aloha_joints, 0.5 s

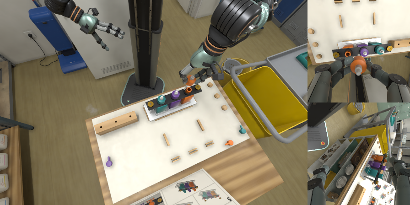R joints -42 8 136 55 -90 -83, 188 -76 196, -3 76 -65, 1 65 76, 126, tips 0 -75 146, 12 74 147, -12 74 147. L joints -7 44 137 52 -111 152, 340 296 267, 6 -8 -100, 46 -88 10, 26, tips 0 23 145, 12 -19 146, -12 -20 147. Torso joints 945. Base. Camera 641 208 692, -38 -5 -92, -24 97 5
[-0.124, 0.760, 2.386, 0.902, -1.934, 2.660, 0.20, 0.000, 0.023, 0.145, 0.012, -0.019, 0.146, -0.012, -0.020, 0.147, -0.735, 0.142, 2.373, 0.964, -1.567, -1.448, 1.00, 0.000, -0.075, 0.146, 0.012, 0.074, 0.147, -0.012, 0.074, 0.147, 0.945, 0.000, 0.000, 0.000]

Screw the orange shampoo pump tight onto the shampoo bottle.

[-0.231, 0.707, 2.373, 0.753, -1.954, 2.913, 0.08, 0.000, 0.012, 0.142, 0.012, -0.012, 0.144, -0.012, -0.010, 0.143, -0.734, 0.141, 2.373, 0.962, -1.568, -1.448, 1.00, 0.000, -0.075, 0.146, 0.012, 0.074, 0.147, -0.012, 0.074, 0.147, 0.945, 0.000, 0.000, 0.000]
